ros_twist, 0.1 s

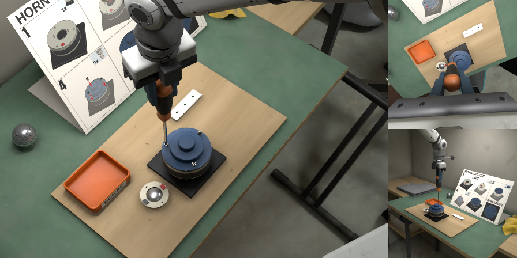R 522 289 250, 0 0 -100, 7 -100 0, 29. Camera 0 494 1014, 48 -24 -84, -45 -89 1

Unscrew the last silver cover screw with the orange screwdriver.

twist: {linear: {x: 0.008, y: 0.001, z: 0.030}, angular: {x: 0.00, y: 0.00, z: -0.26}}
gripper: {position: 0.000}
